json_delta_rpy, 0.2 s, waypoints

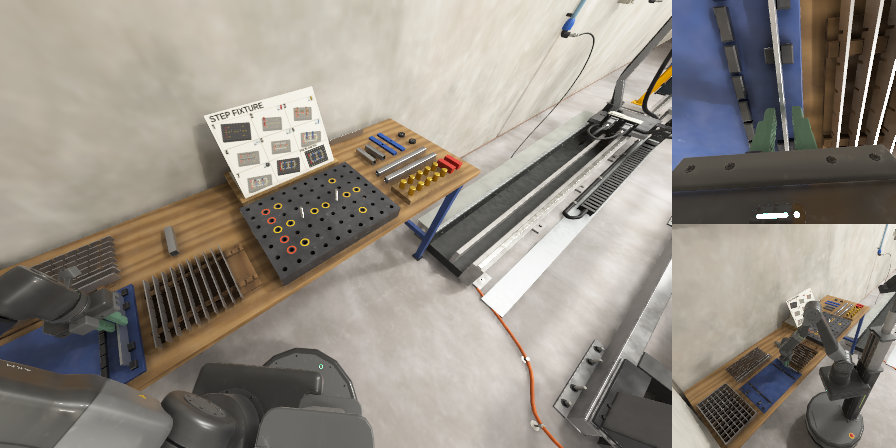R 425 -194 38, 1 0 -100, -77 -63 -1, 18. Base. Head -86 52. Camera -163 -76 663, 4 -62 -78, -100 -7 0

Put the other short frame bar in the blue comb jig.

{"arm": {"position": {"x": -1.3, "y": -0.9, "z": 31.3}, "rotation": {"roll": -0.1, "pitch": 0.5, "yaw": 0.4}}}
